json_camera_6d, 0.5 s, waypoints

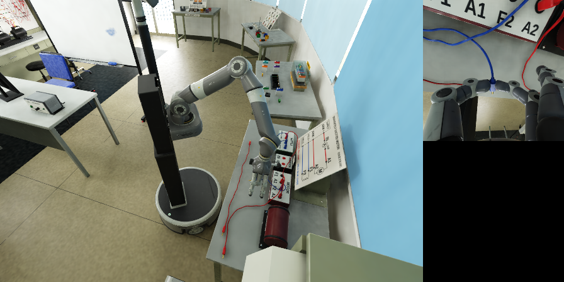R 251 225 1153, -12 78 61, -11 60 -79, 7, tips 0 -18 157, 30 97 176, 0 13 161, -30 95 176. Base. Camera 1062, -3 -71 -70
{"arm": {"position": [0.251, 0.225, 1.153], "rotation": [0.986, 0.163, -0.015, -0.112, 0.602, -0.790], "gripper": 0.007, "thumb": [0.000, -0.018, 0.157], "index": [0.030, 0.097, 0.176], "middle": [0.000, 0.013, 0.161], "ring": [-0.030, 0.095, 0.176]}, "base": [0.000, 0.000, 0.000]}

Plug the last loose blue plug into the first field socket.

{"arm": {"position": [0.286, 0.155, 1.115], "rotation": [0.856, -0.078, -0.511, -0.415, 0.485, -0.770], "gripper": 0.000, "thumb": [0.000, -0.011, 0.154], "index": [0.030, 0.097, 0.176], "middle": [0.000, 0.001, 0.154], "ring": [-0.030, 0.095, 0.176]}, "base": [0.000, 0.000, 0.000]}
